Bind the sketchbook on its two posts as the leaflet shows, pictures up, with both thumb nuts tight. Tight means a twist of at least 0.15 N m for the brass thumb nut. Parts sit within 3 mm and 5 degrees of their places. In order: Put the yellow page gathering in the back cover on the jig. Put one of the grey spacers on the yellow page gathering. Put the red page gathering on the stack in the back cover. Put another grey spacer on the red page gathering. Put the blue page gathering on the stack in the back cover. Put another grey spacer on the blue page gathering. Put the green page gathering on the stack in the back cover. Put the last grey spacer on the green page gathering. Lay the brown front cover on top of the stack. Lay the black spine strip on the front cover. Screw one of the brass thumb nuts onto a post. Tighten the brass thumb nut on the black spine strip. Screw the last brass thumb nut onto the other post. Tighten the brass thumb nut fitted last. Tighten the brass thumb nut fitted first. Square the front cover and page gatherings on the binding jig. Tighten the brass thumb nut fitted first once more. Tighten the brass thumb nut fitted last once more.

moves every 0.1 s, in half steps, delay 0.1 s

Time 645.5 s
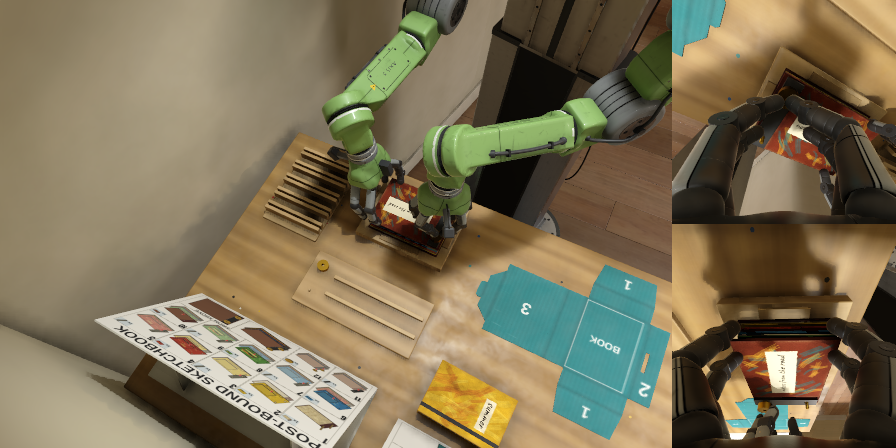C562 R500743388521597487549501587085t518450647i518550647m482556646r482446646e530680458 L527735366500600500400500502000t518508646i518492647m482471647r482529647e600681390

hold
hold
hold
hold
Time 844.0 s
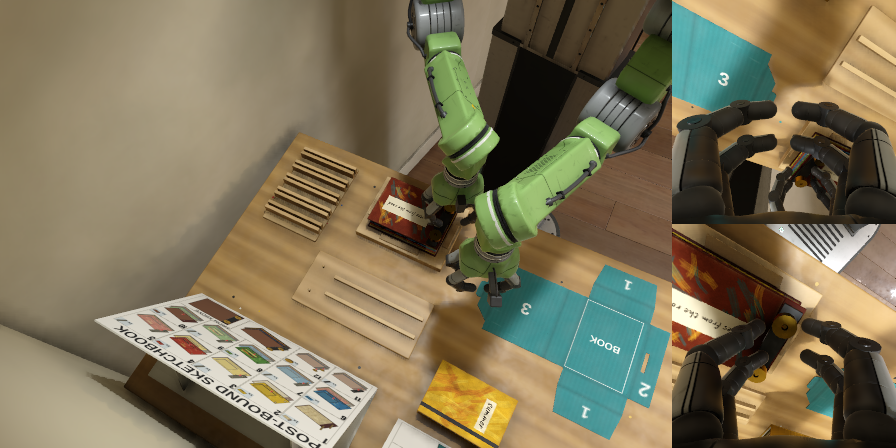C562 R535739373499600500600501509035t519475647i518525647m482525647r482475647e529684450 L541728333500600499400500506012t518514631i518486631m482486631r482514631e596680385

R514500507499404498500e500488506
R513500510500404500500
R514498512500402500500
R512500512500402500500
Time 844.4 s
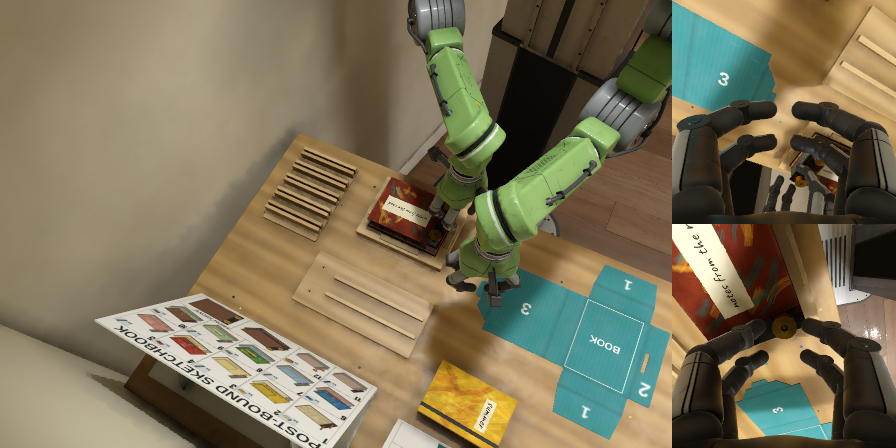C562 R538739375499600500572501570035t519475647i518525647m482525647r482475647e529682451 L541728333500600499400500506012t518514631i518486631m482486631r482514631e596680385

R508500514500404500500
R505500517500404500500
R503498518499404498500
R501498517499404498500
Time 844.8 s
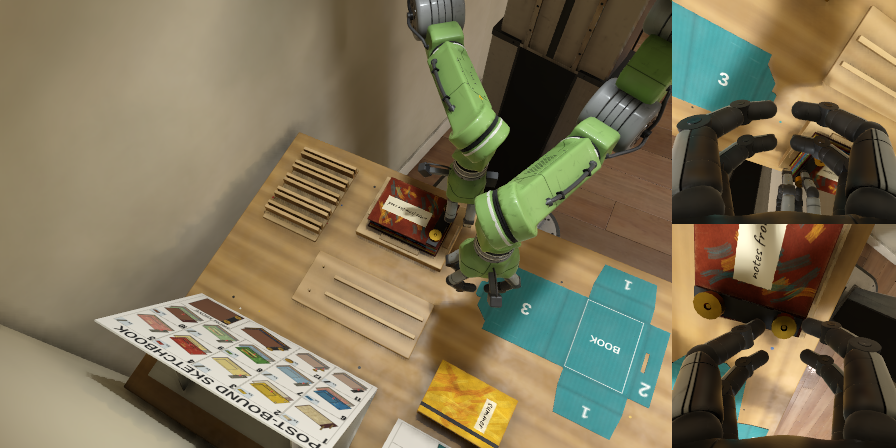C562 R540739379500600500511500599035t519475647i518525647m482525647r482475647e529681454 L541728333500600499400500506012t518514631i518486631m482486631r482514631e596680385

R498498516500404500500
R496500517500402500500
R495500515500402500500
R492502512500404500500
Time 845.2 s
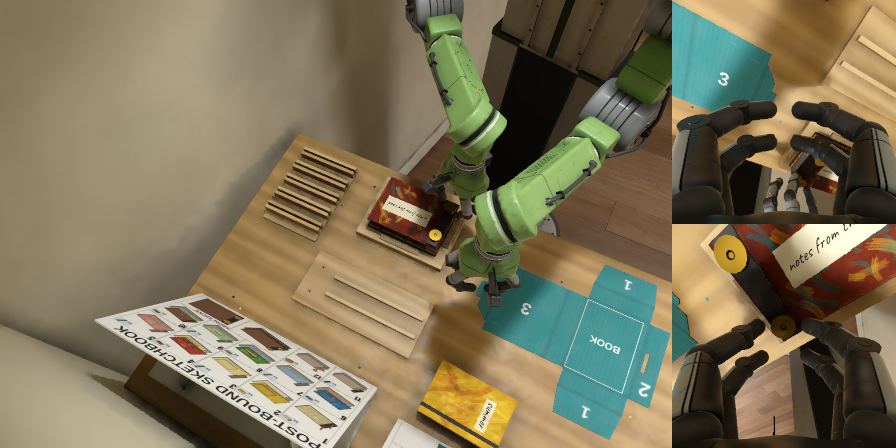C562 R539739382501600500446501584035t519475647i518525647m482525647r482475647e529679457 L541728333500600499400500506012t518514631i518486631m482486631r482514631e596680385

R491502510500408500500
R491502510500422500500
R494502507500442500500
R497504503500468500500
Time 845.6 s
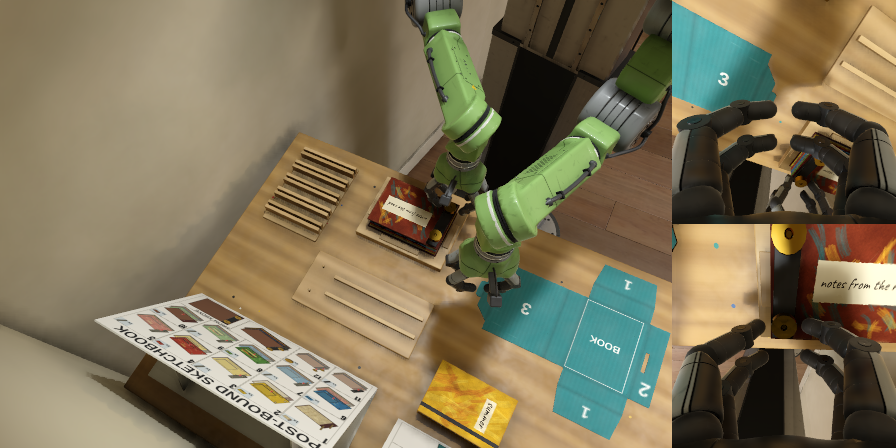C562 R536739384501600500408501539035t519475647i518525647m482525647r482475647e528678459 L541728333500600499400500506012t518514631i518486631m482486631r482514631e596680385

hold
R501500502
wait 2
R501500502
R501502502
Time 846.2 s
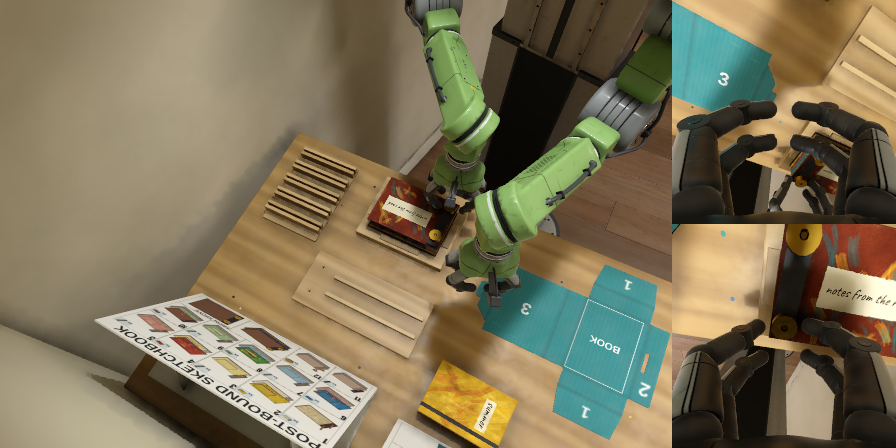C562 R536740384501600500405501530035t519475647i518525647m482525647r482475647e528678459 L541728333500600499400500506012t518514631i518486631m482486631r482514631e596680385

hold
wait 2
Rt500506500i500494500m500494500r500505500
hold
Rt500506500i500494500m500494500r500505500
